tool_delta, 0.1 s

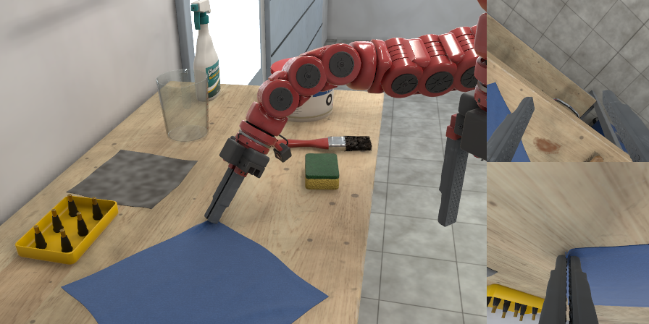R -76 510 759, -51 80 -31, 51 0 -86, 3. L 220 308 405, 0 100 0, 49 0 -87, 80. Camera 529, -2 47 88, 100 4 0

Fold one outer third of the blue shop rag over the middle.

R495465503492498489503 L500500500
